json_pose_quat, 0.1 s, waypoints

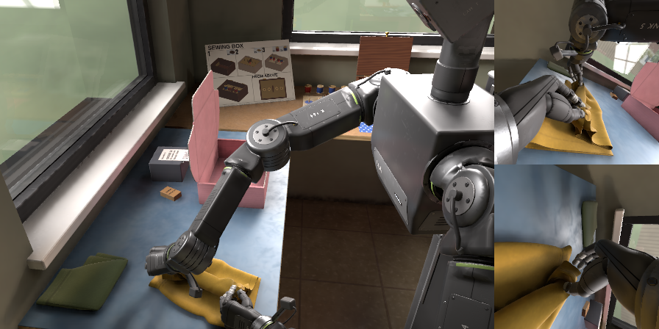R 605 -36 43, -8 -65 -76, 99 0 -11, 36, tips 13 15 104, 18 63 105, 3 64 105, -11 64 102, -23 65 91. L 442 42 48, 6 -96 -28, -99 -2 -14, 0, tips 11 -31 105, 18 -42 106, 3 -43 106, -11 -38 102, -23 -40 92. Base. Camera 422 642 753, -1 -85 -52, -100 2 -1
{"right": {"position": [0.605, -0.036, 0.043], "rotation": [0.206, 0.648, 0.678, -0.279], "gripper": 0.036, "thumb": [0.013, 0.015, 0.104], "index": [0.018, 0.063, 0.105], "middle": [0.003, 0.064, 0.105], "ring": [-0.011, 0.064, 0.102], "little": [-0.023, 0.065, 0.091]}, "left": {"position": [0.442, 0.042, 0.048], "rotation": [0.376, 0.540, -0.592, 0.465], "gripper": 0.000, "thumb": [0.011, -0.031, 0.105], "index": [0.018, -0.042, 0.106], "middle": [0.003, -0.043, 0.106], "ring": [-0.011, -0.038, 0.102], "little": [-0.023, -0.040, 0.092]}, "base": [0.000, 0.000, 0.000]}

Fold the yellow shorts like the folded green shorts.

{"right": {"position": [0.612, -0.027, 0.050], "rotation": [0.183, 0.657, 0.691, -0.239], "thumb": [0.012, 0.015, 0.104], "middle": [0.003, 0.063, 0.105], "little": [-0.024, 0.065, 0.092]}, "left": {"position": [0.441, 0.051, 0.048], "rotation": [0.375, 0.539, -0.593, 0.466], "thumb": [0.014, -0.045, 0.101], "index": [0.017, -0.033, 0.101], "middle": [0.004, -0.037, 0.103], "ring": [-0.010, -0.038, 0.103]}, "base": [0.000, 0.001, 0.000]}
